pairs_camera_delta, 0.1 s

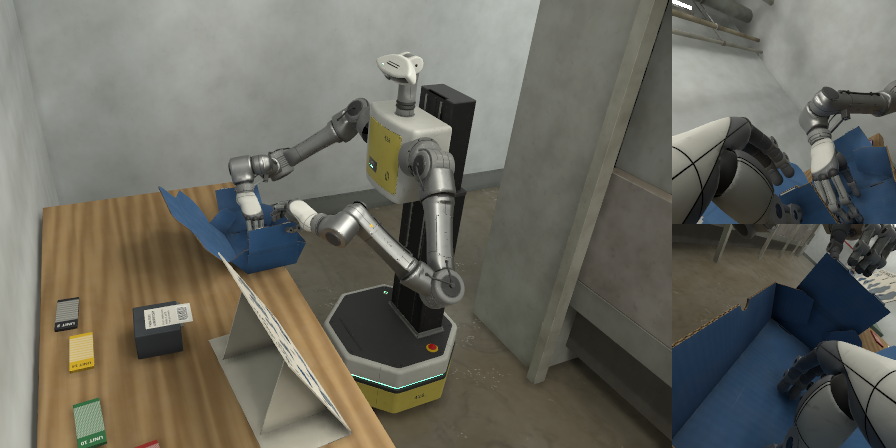R -276 39 1881, -9 88 47, 41 46 -78, 59, tips 12 13 134, 25 89 136, 6 88 135, -12 89 131. L -154 -5 1682, -59 37 72, 52 86 -2, 30, tips 15 -28 135, 25 -73 135, 7 -74 135, -11 -75 132. Base. Camera 1009, 5 -86 -50

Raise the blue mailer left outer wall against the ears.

R: position x=+0 y=+8 z=+5 rotation rx=+0.7 ry=+0.0 rz=+0.3 grip=+2 thumb thumb_x=+0 thumb_y=+1 thumb_z=+0 index index_x=+0 index_y=+5 index_z=+0 middle middle_x=+0 middle_y=+1 middle_z=+0 ring ring_x=+0 ring_y=+0 ring_z=+0 | L: position x=-9 y=-8 z=+13 rotation rx=+0.1 ry=-0.1 rz=+0.1 grip=-1 thumb thumb_x=+0 thumb_y=-1 thumb_z=+0 index index_x=+0 index_y=+0 index_z=+0 middle middle_x=+0 middle_y=+0 middle_z=+0 ring ring_x=+0 ring_y=+0 ring_z=+0 | base forward=+0 left=+0 turn_left=+0.0
